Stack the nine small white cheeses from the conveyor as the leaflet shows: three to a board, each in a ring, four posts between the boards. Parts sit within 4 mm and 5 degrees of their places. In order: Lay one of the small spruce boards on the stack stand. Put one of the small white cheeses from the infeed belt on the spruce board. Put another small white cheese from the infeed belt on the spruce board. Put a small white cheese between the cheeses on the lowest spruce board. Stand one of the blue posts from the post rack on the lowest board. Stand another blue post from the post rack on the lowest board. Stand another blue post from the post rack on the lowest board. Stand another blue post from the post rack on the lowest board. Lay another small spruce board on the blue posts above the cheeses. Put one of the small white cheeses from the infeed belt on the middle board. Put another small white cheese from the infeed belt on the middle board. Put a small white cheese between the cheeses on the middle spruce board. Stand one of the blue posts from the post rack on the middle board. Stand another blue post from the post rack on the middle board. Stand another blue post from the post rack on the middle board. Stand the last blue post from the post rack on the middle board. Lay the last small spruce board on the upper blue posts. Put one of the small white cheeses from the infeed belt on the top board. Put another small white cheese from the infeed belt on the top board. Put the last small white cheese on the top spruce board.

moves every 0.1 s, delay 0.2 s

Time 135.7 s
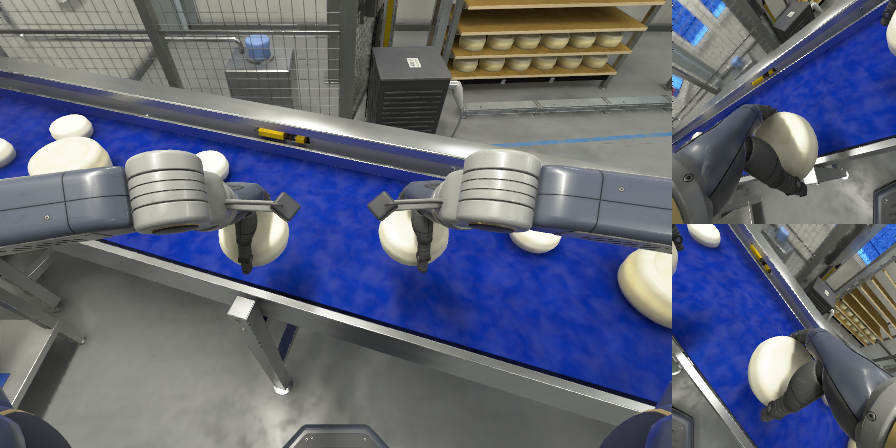C552 R532609331500600497491503600096t515486622i521614620m505608625r488602622l472601604e611552289 L467609330500600496491496400096t515512622i521387620m505390624r488394622l472397603e387552288 E500552

L498498500 B508521521
B511529529
Rt497518502i499471507r501493502 B514536536
B516543542
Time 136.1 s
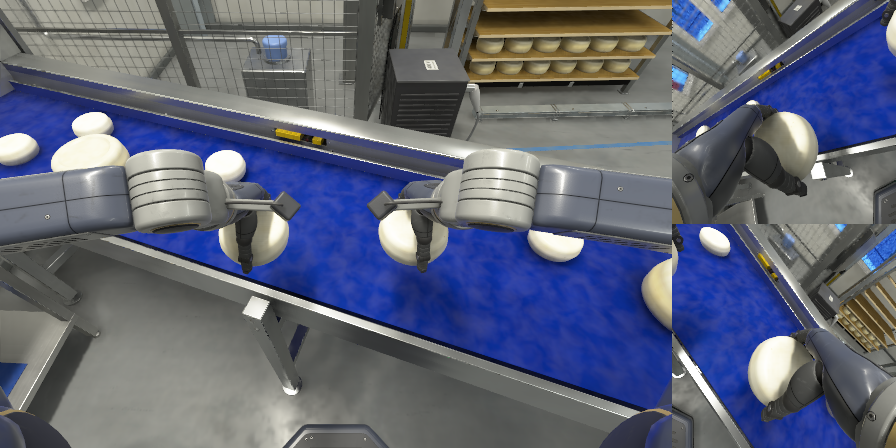C551 R531609331500600497491503600096t514486622i521614620m504608625r488602622l472601604e612552287 L466609330499600496491496400096t515512622i522387620m505391624r488394622l472397603e388552289 E500552

B517548548
B519553553
B520558558
Lt497483502i498526507r501508502 B521561561
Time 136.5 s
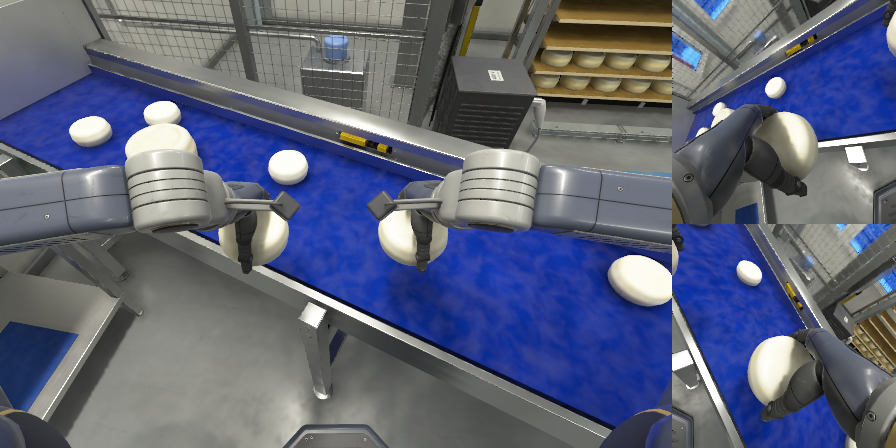C552 R531609330500600497491503600096t515486622i521612621m505608625r488602622l472601604e615552285 L467609330500600496491496400096t515512622i522387620m505391624r488394622l472397603e391552289 E500552

B521563563
B522564564
B522564564
B521563563
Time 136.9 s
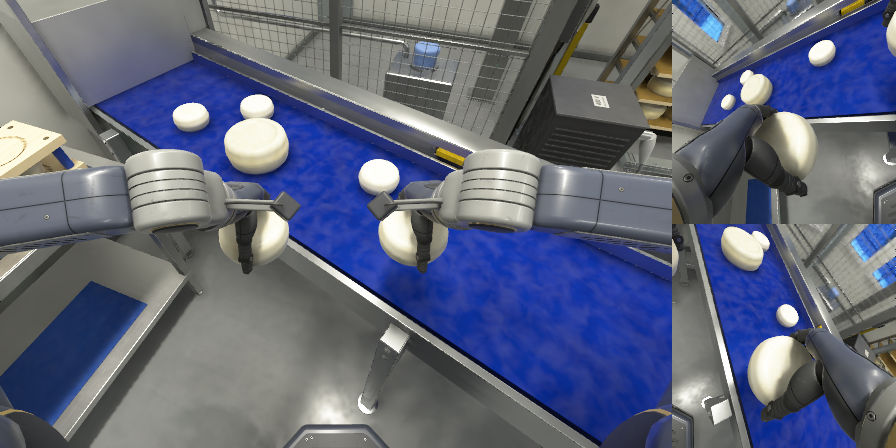C552 R532609330500600497491503600096t515486622i521612621m505608625r488602622l472601604e616552284 L467609330500600496491496400096t516513622i521387620m505391624r488395622l472397603e392552289 E500552

B521561561
B520558558
B519554554
B518549549
